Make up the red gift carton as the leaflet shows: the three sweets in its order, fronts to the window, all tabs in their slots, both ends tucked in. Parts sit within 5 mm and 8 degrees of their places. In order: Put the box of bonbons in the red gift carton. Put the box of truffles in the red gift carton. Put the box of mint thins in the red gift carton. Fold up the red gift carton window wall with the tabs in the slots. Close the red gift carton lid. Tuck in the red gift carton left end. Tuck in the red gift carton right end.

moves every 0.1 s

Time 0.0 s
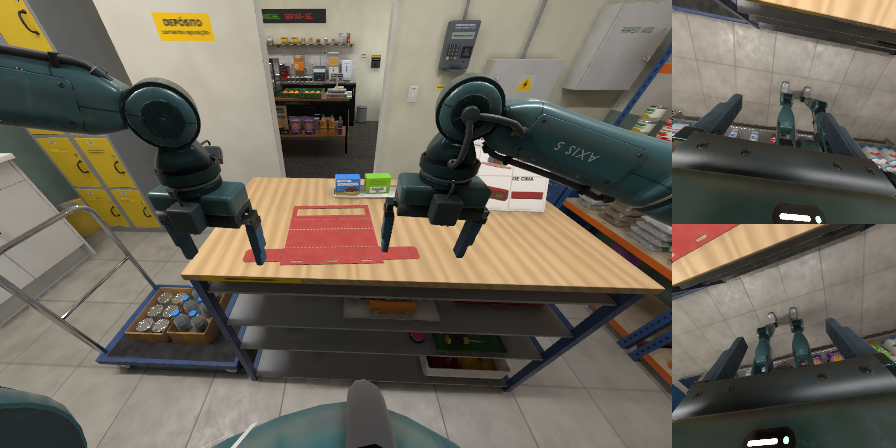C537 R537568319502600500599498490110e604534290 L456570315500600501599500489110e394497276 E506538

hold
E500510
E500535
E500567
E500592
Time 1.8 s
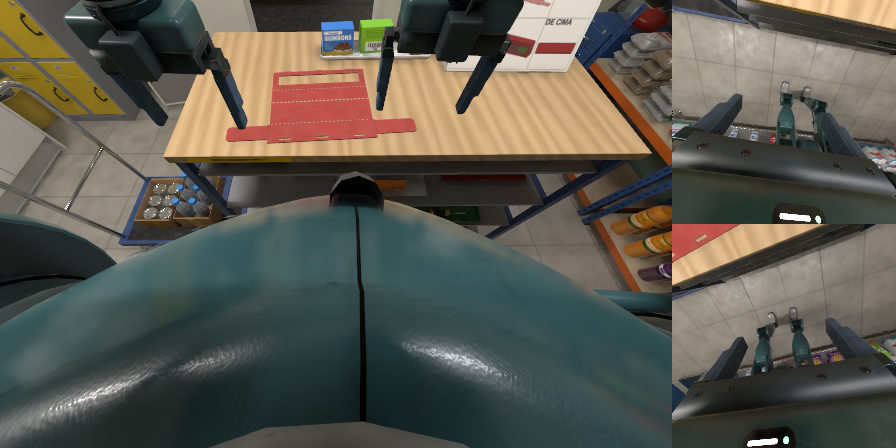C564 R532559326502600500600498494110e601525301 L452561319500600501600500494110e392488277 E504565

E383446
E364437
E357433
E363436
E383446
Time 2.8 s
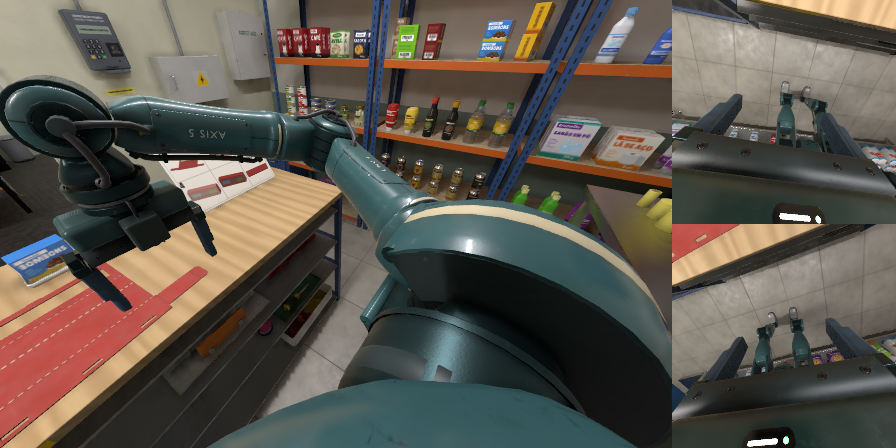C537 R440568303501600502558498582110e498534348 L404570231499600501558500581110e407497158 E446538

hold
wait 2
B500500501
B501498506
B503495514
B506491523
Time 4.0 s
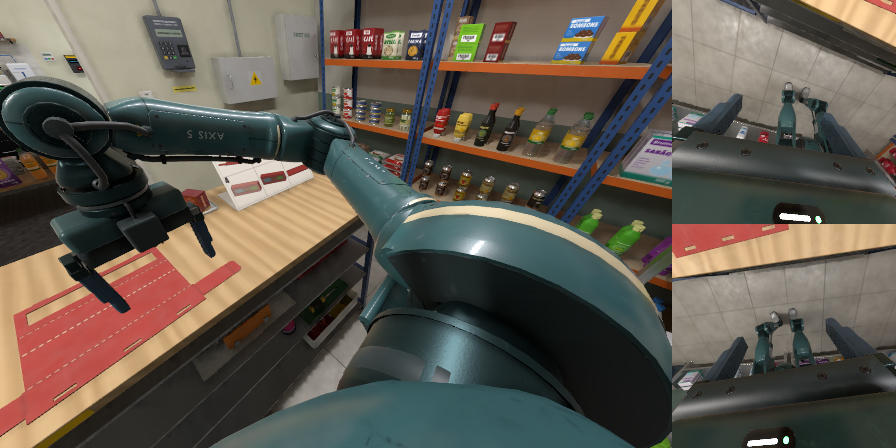C537 R440568303501600502558498582110e500534347 L404570231499600501558500581110e405497159 E446538

B517477568
B519475573
B520473578
B521472580
B522472582
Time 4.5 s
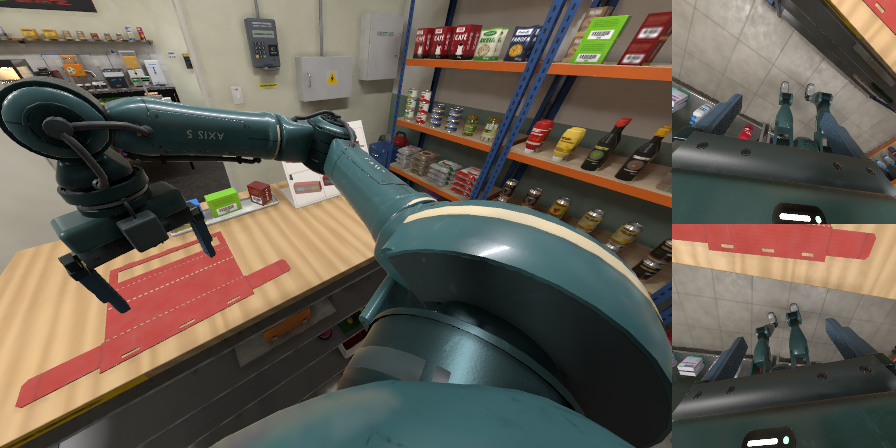C537 R440568303501600502558498582110e501534346 L404570231499600501558500581110e405497159 E446538

B522472584
B522472585
B522472583
B521472581
B520473579
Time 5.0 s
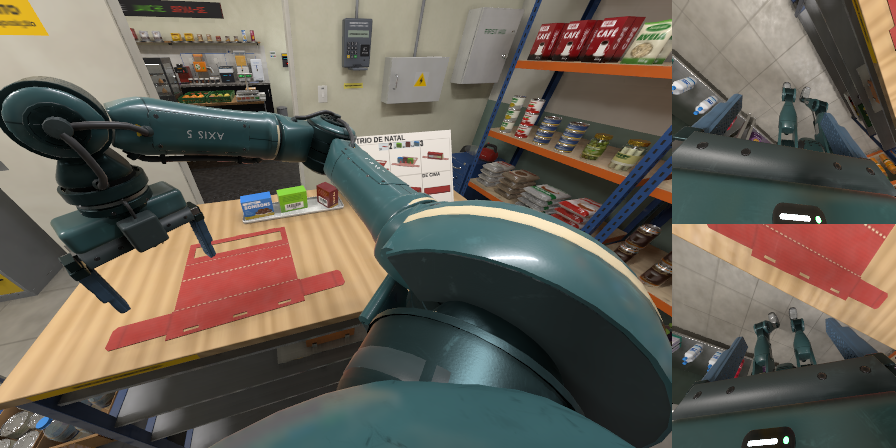C537 R440568303501600502558498582110e501534346 L404570231499600501558500581110e405497159 E446538

B519474575
B518476570
B517478564
B515480558
B513482552
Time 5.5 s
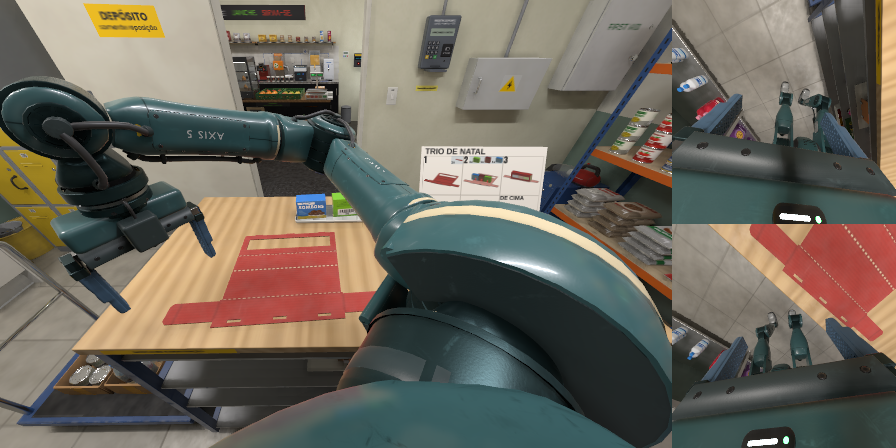C537 R440568303501600502558498582110e500534347 L404570231499600501558500581110e406497158 E446538

B510485544
B508488535
B507491527
B505494518
B502497509
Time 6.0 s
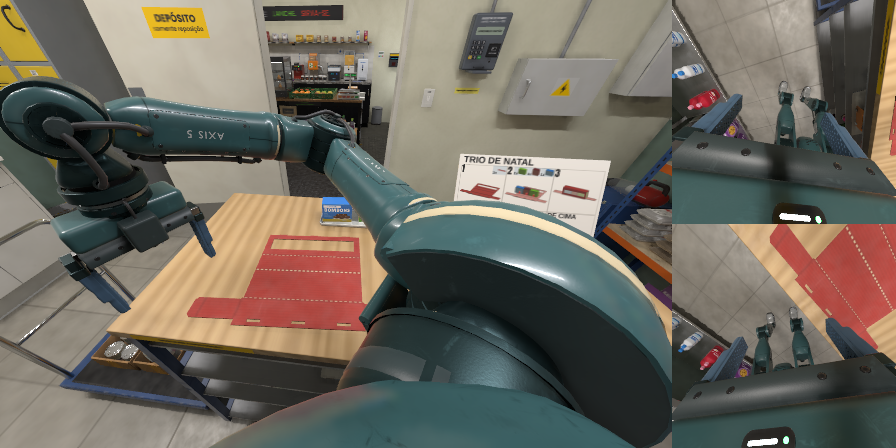C537 R440568303501600502558498582110e498534347 L404570231499600501558500581110e407497158 E446538

hold
hold
hold
hold
R500501500 L500501500
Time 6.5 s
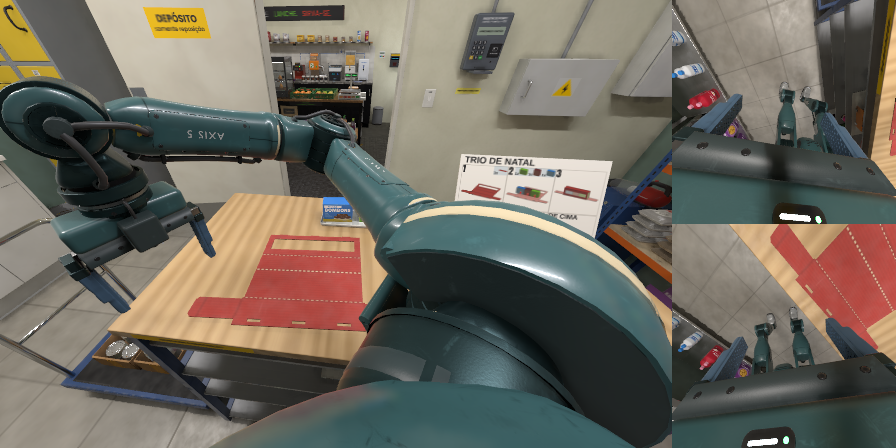C537 R440568303501600502558498582110e497534348 L404570231499600501558500581110e407497158 E446538

R500506500e500506500 L500506500e500506500
R500515500e500515500 L500515500e500515500
R500523500e500522500 L500522500e500521500
R500526500e500524500 L500526500e499523501
R500525500e500523500 L500525500e499522501
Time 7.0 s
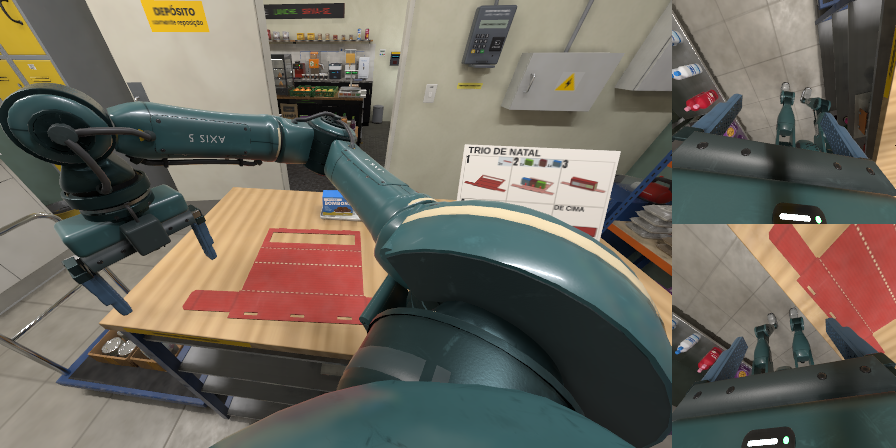C537 R440569303501600502558498582110e497533348 L404572231499600501558500581110e407496158 E446538

R500522500e500522500 L500522500e500521500
R500520500e500521500 L500520500e500521500
R500515500e500517499 L500515500e501520499
hold
R500501500
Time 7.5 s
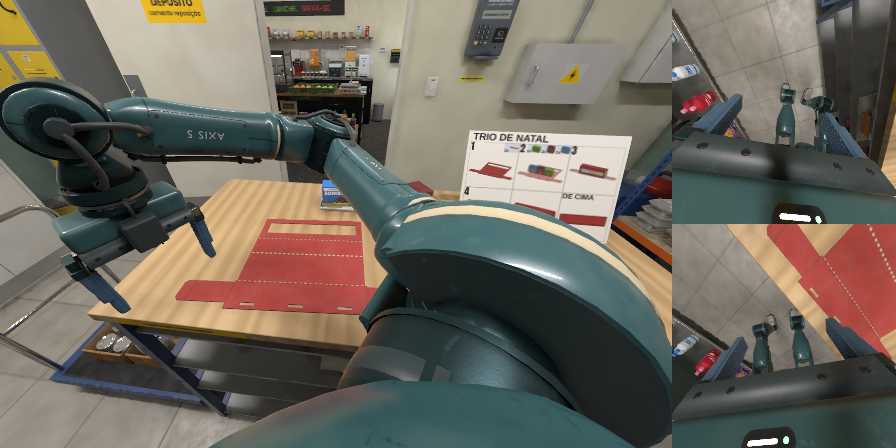C537 R440568303501600502558498582110e497534348 L404570231499600501558500581110e407497158 E446538

hold
hold
hold
R501500502500501500475
R501500504500503500500e506495502
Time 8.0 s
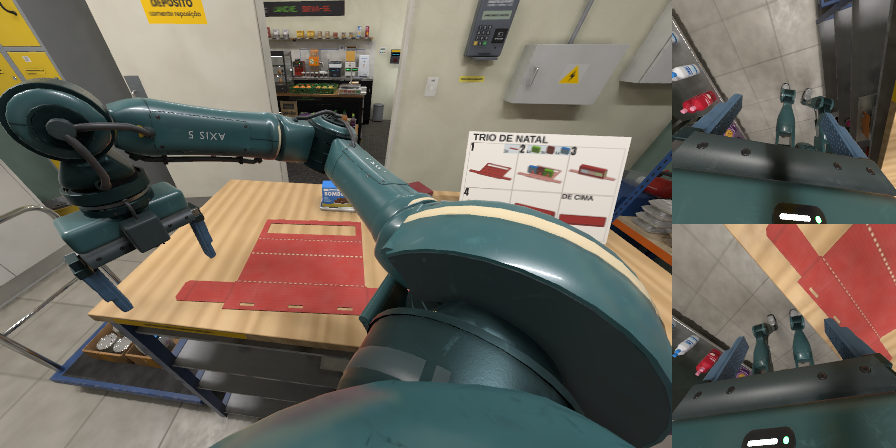C537 R440568303501600502558498581107e498534348 L404571231499600501558500581110e407497158 E446538

R502500508499506500500e510491503
R504500513499509500500
R505500518498513501500
R507501521498515501500
R508501523498516501500
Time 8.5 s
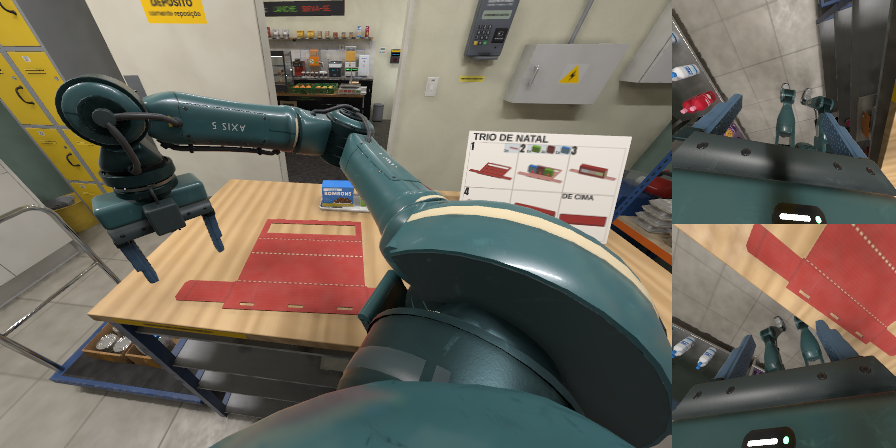C537 R442568311500600499572501569085e505532351 L404570231499600501558500581110e407497158 E446538

R509501524498517501500
R509501525498517501500
R510500525498516500500
R510500524498516500500
R510501524498517501500
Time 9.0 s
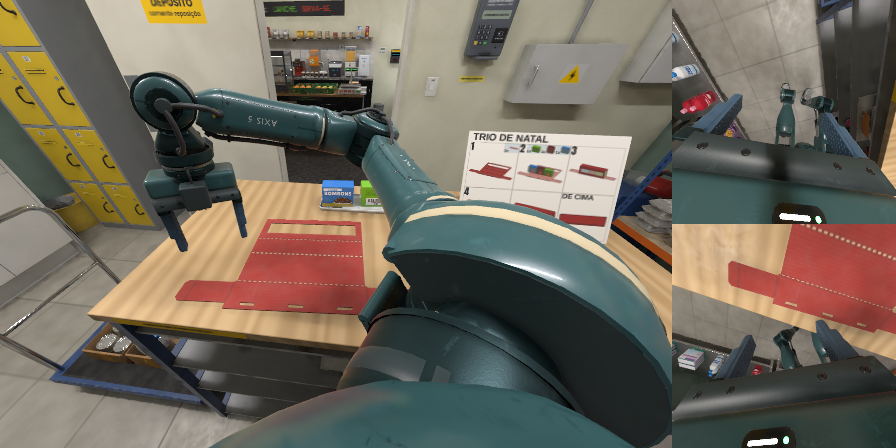C537 R447568325498600495591504541085e517534354 L404570231499600501558500581110e407497158 E446538

R511502525498517501500
R512501526498516500500
R512501526498516500500e523500502
R512501526498516501500
R512501526498517501500
